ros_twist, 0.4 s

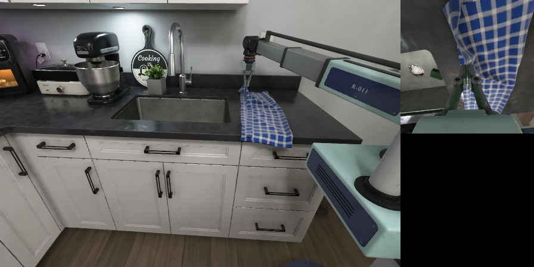R 808 313 1012, 0 -2 -100, -12 -99 2, 2. Base. Camera -343 532 1314, 87 5 -50, 6 -100 1

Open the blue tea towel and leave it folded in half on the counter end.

twist: {linear: {x: 0.005, y: 0.005, z: 0.016}, angular: {x: -0.21, y: 0.02, z: 0.00}}
gripper: {position: 0.000}
cmd_vel: {linear: {x: 0.000, y: 0.000}, angular: {z: 0.000}}
